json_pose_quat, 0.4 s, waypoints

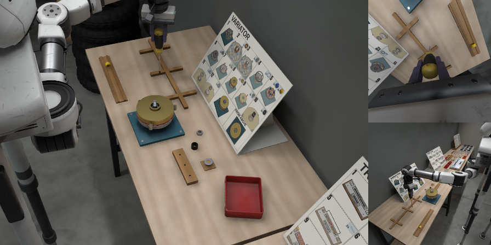R 661 438 1037, 0 1 -100, -91 42 0, 31. Base. Camera 248 -832 1982, 26 64 -72, 93 -36 3
{"arm": {"position": [0.661, 0.438, 1.037], "rotation": [0.001, -0.539, 0.842, 0.003], "gripper": 0.031}, "base": [0.000, 0.000, 0.000]}

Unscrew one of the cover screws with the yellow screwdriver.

{"arm": {"position": [0.659, 0.399, 1.066], "rotation": [0.002, -0.151, 0.989, 0.001], "gripper": 0.000}}
